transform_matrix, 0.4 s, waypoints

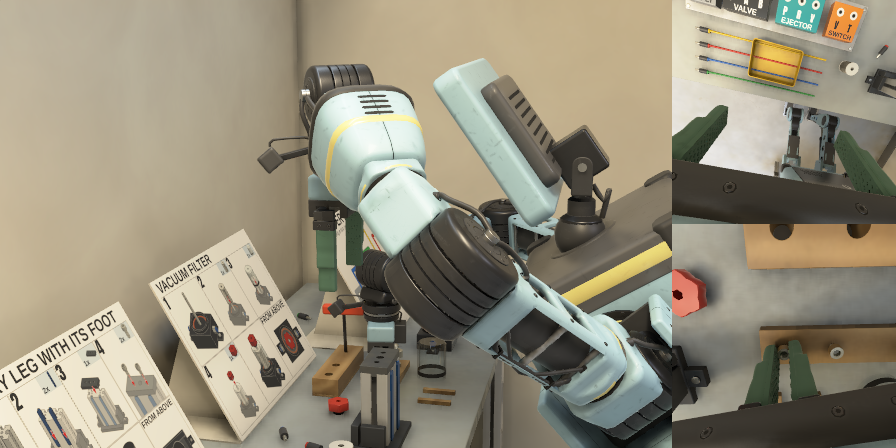R 487 -266 31, 1 0 -100, 20 -98 0, 12. L 411 264 385, 0 0 -100, 0 -100 0, 110. Base. Camera 110 1341 679, 27 -94 -21, -96 -27 -2
right matrix: 0.979 0.204 0.008 0.487 0.204 -0.979 -0.003 -0.266 0.007 0.005 -1.000 0.031; gripper: 0.012
left matrix: 1.000 0.000 0.001 0.411 0.000 -1.000 -0.005 0.264 0.001 0.005 -1.000 0.385; gripper: 0.110
base: 0.000 0.000 0.000

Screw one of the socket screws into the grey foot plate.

right matrix: 0.979 0.203 0.007 0.487 0.203 -0.979 -0.003 -0.266 0.006 0.004 -1.000 0.056; gripper: 0.000
left matrix: 1.000 0.000 0.000 0.410 0.000 -1.000 -0.005 0.263 0.000 0.005 -1.000 0.385
